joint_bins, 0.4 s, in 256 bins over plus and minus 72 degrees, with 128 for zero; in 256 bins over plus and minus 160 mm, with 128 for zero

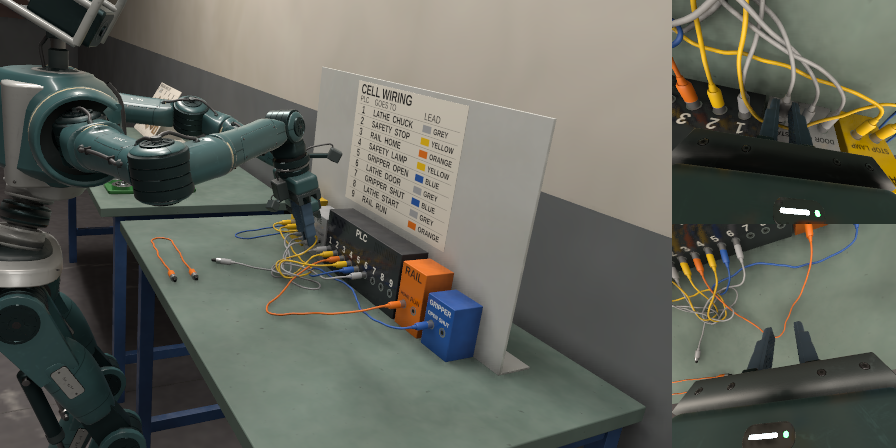R joints 104 81 -93 115 -94 84 35, 437 -381 201, 31 -1 -95, -1 -100 0, 28. L joints 90 -14 -114 41 93 -64 -122, 606 -79 60, 31 0 -95, 0 100 0, 14. Torso joints 412. Base. Camera -95 -1411 572, 48 83 -29, 88 -47 11

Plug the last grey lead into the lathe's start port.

128 128 128 127 128 128 128 66 124 123 130 114 129 127 119 0 128 128 128 128
